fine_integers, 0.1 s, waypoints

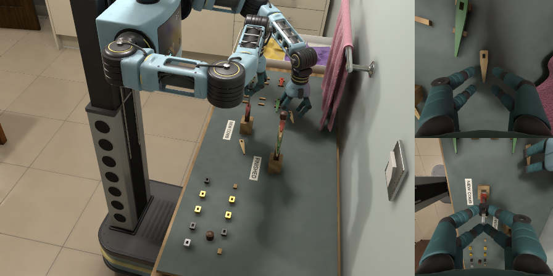R 364 58 203, 0 0 -100, 100 6 0, 10, tips 19 -13 131, 19 13 130, -19 5 128, -19 -6 128. L 514 184 54, 0 0 -100, 95 31 0, 27, tips 19 22 131, 19 -21 131, -19 -21 131, -19 21 131. Base. Camera 527 -1064 976, -20 73 -66, 96 27 2
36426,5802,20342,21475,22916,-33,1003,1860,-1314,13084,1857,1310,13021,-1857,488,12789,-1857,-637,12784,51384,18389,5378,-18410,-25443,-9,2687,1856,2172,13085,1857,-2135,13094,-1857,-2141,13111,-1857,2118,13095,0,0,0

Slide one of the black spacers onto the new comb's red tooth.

36414,5745,19395,21378,23016,16,0,1860,-121,12619,1857,-496,12208,-1857,-544,12208,-1857,408,12193,51469,18380,5360,-18407,-25440,-17,2724,1856,2154,13112,1857,-2100,13061,-1857,-2174,13119,-1857,2085,13087,61,14,-5
